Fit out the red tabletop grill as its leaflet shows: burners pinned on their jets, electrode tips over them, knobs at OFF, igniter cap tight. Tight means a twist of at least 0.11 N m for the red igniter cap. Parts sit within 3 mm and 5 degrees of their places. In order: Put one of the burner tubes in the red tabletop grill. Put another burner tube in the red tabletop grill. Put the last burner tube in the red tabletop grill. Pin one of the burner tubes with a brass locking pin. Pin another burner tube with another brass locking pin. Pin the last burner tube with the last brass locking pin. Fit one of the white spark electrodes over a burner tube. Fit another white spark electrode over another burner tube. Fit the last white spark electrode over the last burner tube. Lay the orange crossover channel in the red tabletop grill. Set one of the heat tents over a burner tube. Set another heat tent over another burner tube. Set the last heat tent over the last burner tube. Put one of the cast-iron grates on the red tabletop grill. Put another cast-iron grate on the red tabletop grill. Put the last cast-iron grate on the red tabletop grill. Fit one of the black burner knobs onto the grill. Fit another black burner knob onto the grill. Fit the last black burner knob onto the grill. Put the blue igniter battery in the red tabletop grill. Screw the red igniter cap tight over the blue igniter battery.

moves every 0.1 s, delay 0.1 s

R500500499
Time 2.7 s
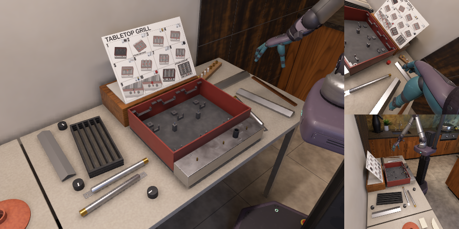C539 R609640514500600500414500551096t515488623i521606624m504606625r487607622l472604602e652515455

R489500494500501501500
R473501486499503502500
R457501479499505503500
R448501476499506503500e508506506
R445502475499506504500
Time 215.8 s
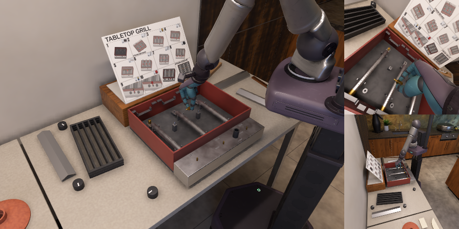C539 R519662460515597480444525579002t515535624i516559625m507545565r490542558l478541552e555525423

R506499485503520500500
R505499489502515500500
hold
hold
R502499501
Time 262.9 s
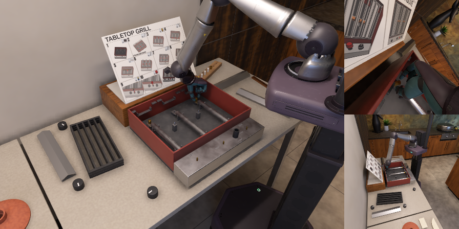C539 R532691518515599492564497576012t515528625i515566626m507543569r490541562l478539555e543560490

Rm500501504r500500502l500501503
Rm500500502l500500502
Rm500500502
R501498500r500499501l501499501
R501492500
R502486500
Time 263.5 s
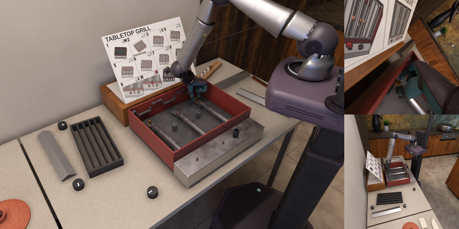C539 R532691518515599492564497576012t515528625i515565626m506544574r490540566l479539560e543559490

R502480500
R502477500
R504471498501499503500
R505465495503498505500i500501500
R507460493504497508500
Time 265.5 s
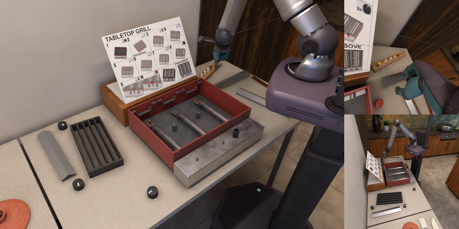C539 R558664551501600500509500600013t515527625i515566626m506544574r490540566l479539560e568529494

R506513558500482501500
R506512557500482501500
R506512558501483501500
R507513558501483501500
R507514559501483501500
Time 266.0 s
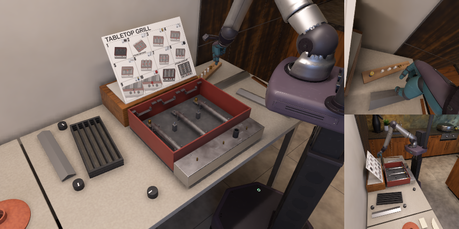C539 R560669572501600499487501599013t515527625i515566626m506544574r490540566l479539560e578536508

R507513559501482501500
R507513560501482501500
R506513558501483501500
R503519547501486501500
R499525533501489501500
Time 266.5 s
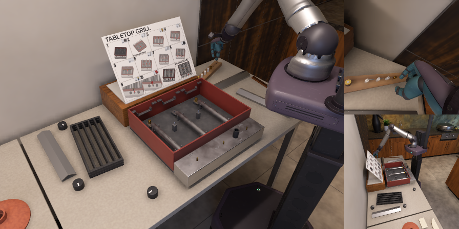C539 R563675596501600499463501593013t515527625i515566626m506544574r490540566l479539560e594549522

R496532522501491501500
R495534517501492501500
R495530513501494501500
R496523510501496500500
R497514506501497500500
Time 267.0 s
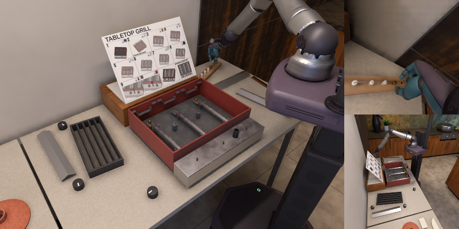C539 R561688605500600499452501588013t515527625i515566626m506544574r490540566l479539560e602569530

R499508503
hold
hold
hold
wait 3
R500499498
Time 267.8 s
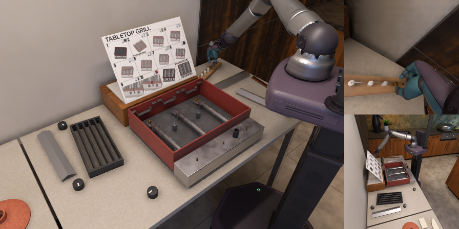C539 R561691606500600500451500587013t515527625i515566626m506544574r490540566l479539560e602572531

hold
R499498498
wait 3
R501502499t500501500
R501505499
R500508499
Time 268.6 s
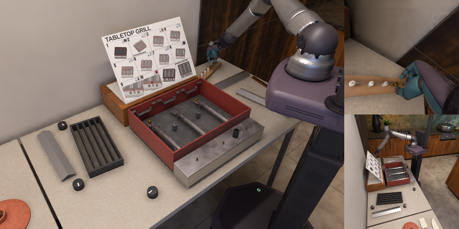C539 R561691606500600500451500587013t515527625i515566626m506544574r490540566l479539560e602572531

R500508500
R500509500
R500509500i500499500
R499508499
R499508499
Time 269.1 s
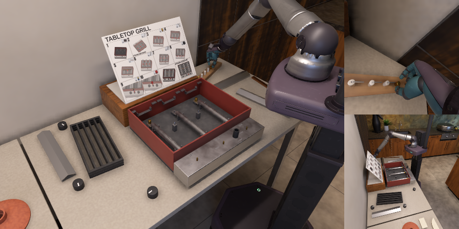C539 R561695607500600500451500587012t515528625i516566626m506544574r490540566l479539560e602576531

R499507498
R500505498
hold
R501500499
hold
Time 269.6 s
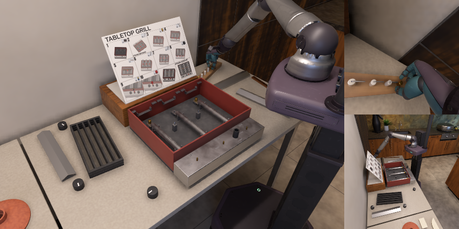C539 R560697606500600500451500587012t515528625i516565626m506544574r490540566l479539560e602578532

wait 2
R501499499
R502499499
hold
R502499499
R502499499
R502500499
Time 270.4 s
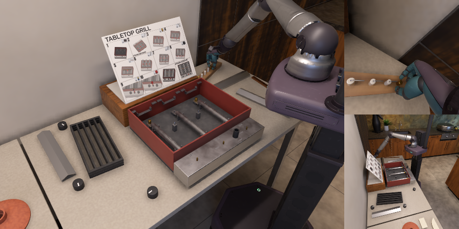C539 R561697606500600500451500587012t515528625i516565626m506544574r490540566l479539560e602578532

hold
hold
hold
Rt500506500i500494500
hold
Rt500506500i500494500
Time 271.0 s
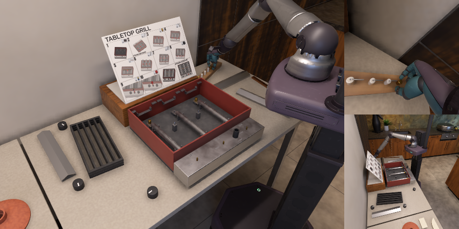C539 R561698607500600500451500587009t515530625i516563626m506544574r490540566l479539560e603579532

Rt500505500i501493500
Rt500503500i500497500
Rt500505498i501494498l500500499
Rt500508497i501492496m500500497r500500497l500500497
hold
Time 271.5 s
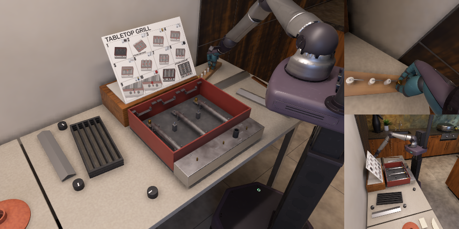C539 R561697607500600500451500587003t515534625i516559626m506544574r490540566l479539560e603579532

Rt501510497i501491497m500500497r500500497
Rt501509498i501491498m500500497r500500497l501500497
Rm500500497
hold
Rm500500497r500500497l500501498
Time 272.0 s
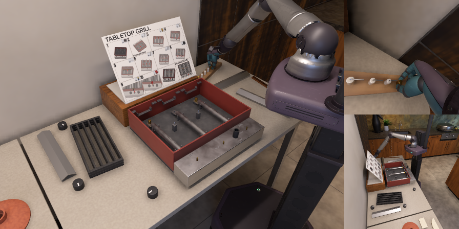C539 R561698606500600500451500587002t515534625i516558626m506544569r490540561l479539555e603579532

R500498499
R501496499
R501494499m500500497r500501499l500501499
R501493499
R500492499
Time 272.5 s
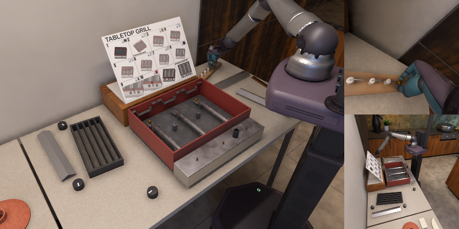C539 R561697607500600500451500587003t515534625i516558626m506544566r490540558l479540553e603578532

R500492499t502509497r499501499
R500492499
R500493498
R500491498
R500487499
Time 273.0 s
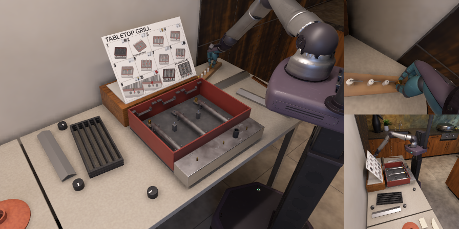C539 R561694607500600500451500587002t515534624i516558626m506544564r490542558l479541552e603576531

R500483499
R500482499
R500484498
R500486499
R500489499
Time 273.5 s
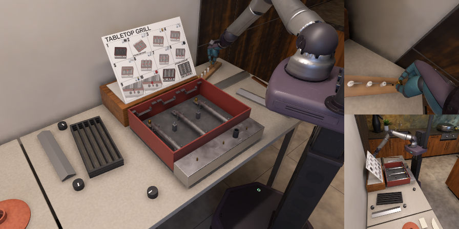C539 R561688607500600500451500587002t516534624i516558626m506544564r490542558l479541552e603571531

R500492499
hold
hold
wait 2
R502490490500502500500
R503480481500504500500
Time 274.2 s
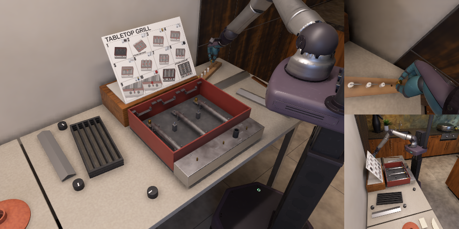C539 R561686607500600500451500587002t516534624i516558626m506544564r490542558l479541552e602568530

R504471475500505500500
R505468473500506500500
R505468473500506500500
R504469472500507500500
R500474464500509500500
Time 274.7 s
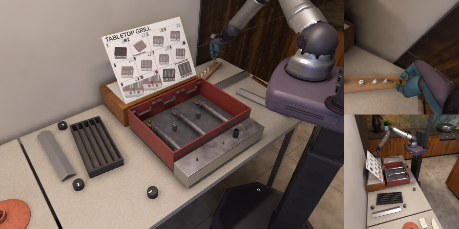C539 R562677598500600500457500590002t516534624i516558626m506544564r490542558l479541552e601555526

R496480455500512500500
R493486446500513500500e467466472
R493488443500515500500e465469470
R493489442500515499500e464472468
R493488443499515499500e462474465
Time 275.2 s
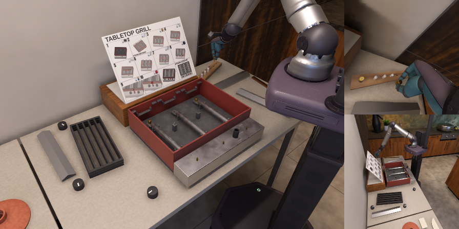C539 R560668579499600501473499596002t516534624i516558626m506544564r490542558l479541552e589538514

R492489442499515499500e460477463
R491490441500515500500e461479461
R491490439500515500500e462481459
R492490440500515500500t500509498r500501499e465483458
R492489440500515499500e469484457
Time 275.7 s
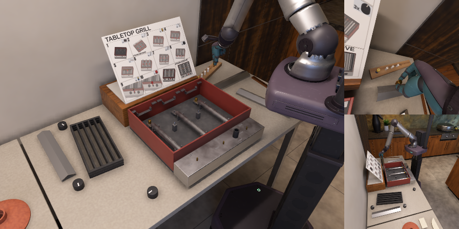C539 R557664555499600500494500600002t516534624i516558626m506544564r490542558l479541552e575529499

R490490442500515499500
R482493445499515499500
R472497450499516500500
R464500452499516500500
R461502453499516500500
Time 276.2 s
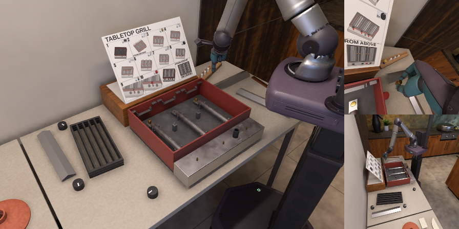C539 R551661535500600500513500599002t515534625i516558626m506544564r490542557l479541552e566525486

R462503452499516499500
R462503453499516499500
R462503454499516500500
R462502455500516500500
R461501455500516500500
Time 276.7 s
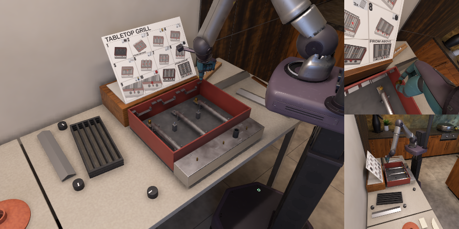C539 R535662517500600500535500594002t515534625i516558626m506544564r490542557l479541552e557528479

R461500454500516500500
R460501454499516500500
R461503457499515500500
R466510470499512500500
R473519484500508500500
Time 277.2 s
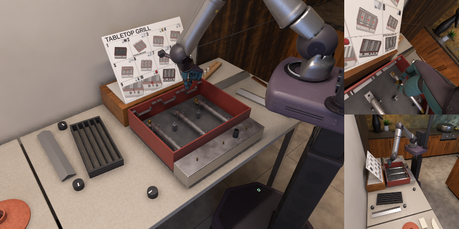C539 R517663497500600500557500582002t515534625i516558626m506544564r490542557l479541552e547536473

R479526495500506500500
R481529500500505500500t501507498
R481529500500504500500i501492497m500500501r500500501
R482529500500504501500t501505499i501493498m500500502l500500501
R486529501i501494498r500499502
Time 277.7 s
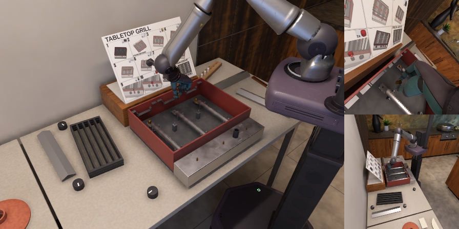C539 R507673495501600500563499577002t515534625i516558626m506544565r490542558l479541552e540550474

R492527503t500506498m500500502l500499502
R496523504r500500502
R499518504
R500512503
R500507502
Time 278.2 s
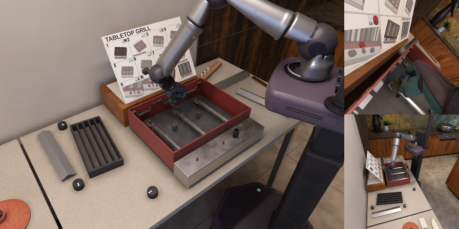C539 R504683496500600500565500576003t515534625i516558626m506544567r490542560l478540554e536557474

hold
R501501501
hold
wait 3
R502500501
R503500502
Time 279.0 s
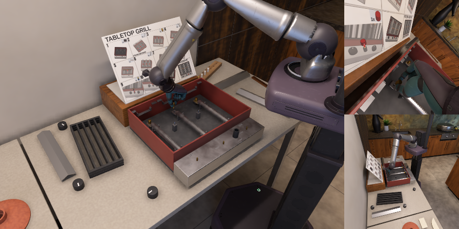C539 R504685496500600500565500576003t515534624i516558626m506544567r490542560l478540555e536559475

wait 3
R501499500
hold
R501500500
R502503500
R503506499e497505497
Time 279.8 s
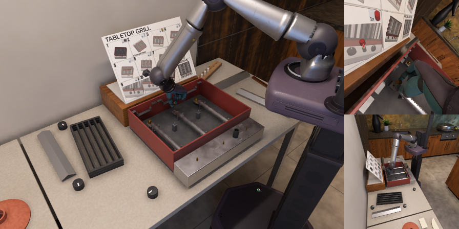C539 R504685497500600500565500576003t515534624i516558626m506544567r490542560l478540555e536559475

R503508499t502506499m500499501e497506497
R503508499e497507497
R503507499e497506498
R503505499
hold
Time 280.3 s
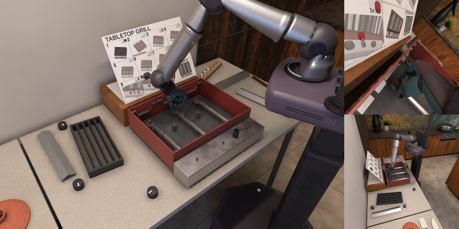C539 R505688496500600500565500576002t516534625i516558626m506543568r490542560l478540555e535561474

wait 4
R501500501
hold
R501501501t500506498
R501501500
R501502500
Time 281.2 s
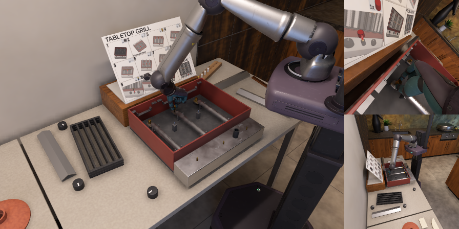C539 R505689496500600500565500576002t516534625i516558626m506543568r490542560l478540555e535562474

hold
R502501500
R502501500
R502501500
R501501500
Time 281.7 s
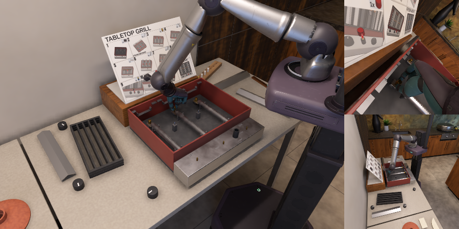C539 R505690496500600500565500576002t516534625i516558626m506543568r490542560l478540555e534563474

R500501500
R500501500
hold
hold
hold
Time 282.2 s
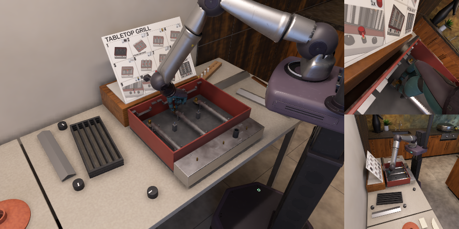C539 R504691496500600500565500576002t516534625i516558626m506543568r490542560l478540555e534563474

R501500501
R501501501
hold
R500500501
R500500501
hold
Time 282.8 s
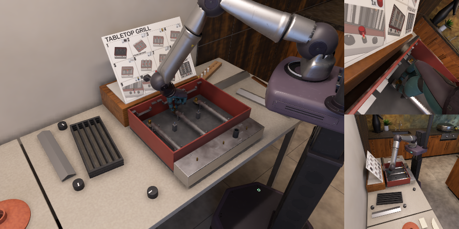C539 R504691496500600500565500576002t516534625i516558626m506543568r490542560l478540555e534563474

R501501501
hold
hold
hold
hold
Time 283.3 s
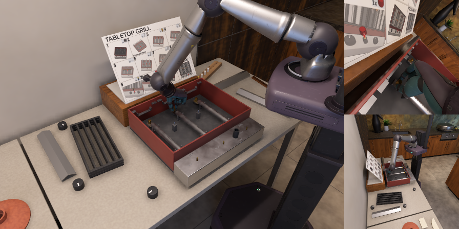C539 R504691496500600500565500576002t516534625i516558626m506543568r490542560l478540555e534564474

R502501500t500507498
R503502500i501493498
Rm500501499
R502502500r500500499
hold
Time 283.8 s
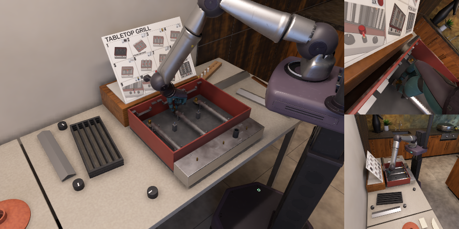C539 R505691496500600500565500576002t515534624i516558626m506544568r490542560l478540555e534564474

R501501501
R501501501
hold
hold
Rt501504499i501495499m500500501r500500501
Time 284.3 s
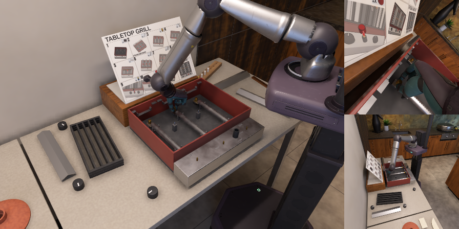C539 R504692496500600500565500576002t515534624i516558626m507544567r490542560l478540554e534564474

Rt500501500i500498500m500500501r500500501
R501500500t500499500i500501500m500500499r500500499
Rt500497500i500503500m500500499r500500499
Rt500496500i499504500
Ri499504500
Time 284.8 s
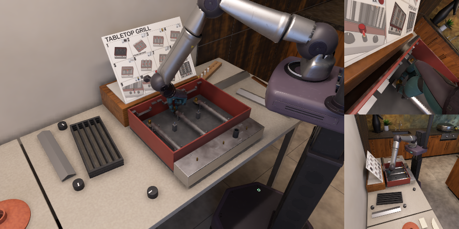C539 R504692496500600500565500576006t515531624i516561626m507544567r490542560l478540554e534564474

Rt500499500m500500502r500500501l500500501
Ri500502499m500499503r500500502l500499502
Rm500499505l501499503
Rm500499504r500500502
Rt501499500m500499503r500500502
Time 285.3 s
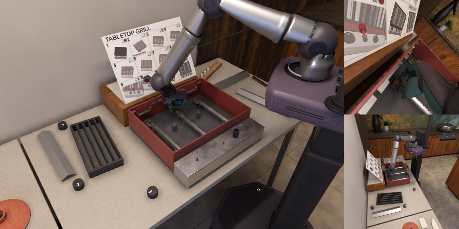C539 R504692496500600500565500576008t515530624i515563625m507543571r490542562l479539557e534564474

Rm500500502r500500502l500500502
Rt500499500r500500502
Rm499501501
Rr500499501l500500501
Rr500499501
Rm500500501
Rr500499501
hold
R502497500
R502494500
R502490500
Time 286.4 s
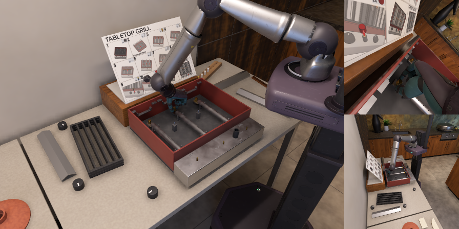C539 R504692496500600500565500576010t515529624i515564625m506543574r490540566l479539559e534564474

R501488501
R501488501
R501490501
R501492500
hold
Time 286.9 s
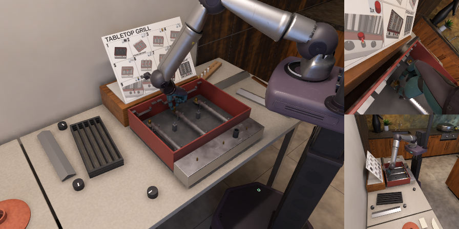C539 R504688497500600500565500576010t515529624i515564625m506543574r490540566l479539559e535561474

hold
hold
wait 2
Rt500505500i500496500
hold
Rt500505500i500496500
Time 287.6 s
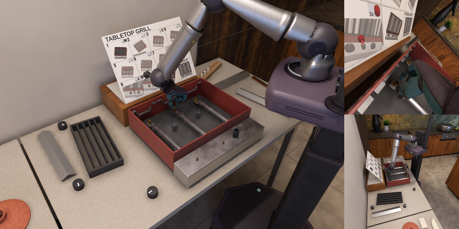C539 R504687496500600500565500576005t515533625i515562625m506543574r490540566l479539559e535560474

Rt500505500i500495500
Rt500505500
Rt500505500i501495500
Rt500505500i501495500
Rt500505500i501495500
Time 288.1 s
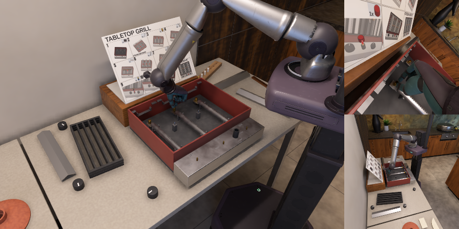C539 R504687496500600500565500576000t515539625i516555626m506543575r490540566l479539559e535560474

Rt500503500i500496500
Rt500506498i500495498m500500499
Rt501511496i502489496m500500497r500500498l500501498
Rt502517494i503484494r500500497l501500497
Ri503485494m500500497r500500497l501500497
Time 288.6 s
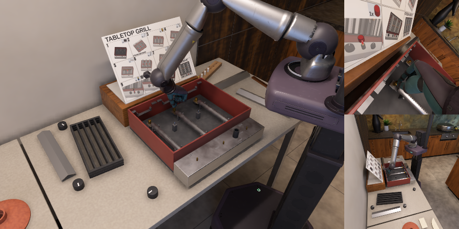C539 R504687496500600500565500576000t515542624i517553626m506544573r490540565l479539559e535560474

Rm500500497r500500497l501501497
Rm500500497r500500497l501500498
R500500500m500500497r500500497l500500498
R500501500m500500497r500500497l500500498
R500502500m500500497l500500498
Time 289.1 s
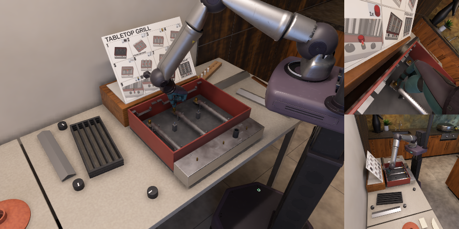C539 R504687496500600500565500576000t515543624i519552626m506544568r490540560l479539555e535560474

R500502499t501514494m500500497r500501497l500501498
R501502500m500500497l500501498
R501502500t501514495
R502503500t501508498i499492497m500501499r500502499l500501499
R502503499t501507498m500501501r500502501l500500501
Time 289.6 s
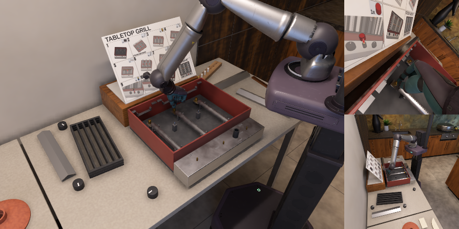C539 R504688496500600500565500576000t515543624i519552626m506544564r490541557l479541552e535561474

R501504499m500500502r500501502l500500502
Rm500500503
R501504500t501509497r500499502l500500502
R502504499t501510496i501491496
Rt502511496i502489496r499500500l501500500
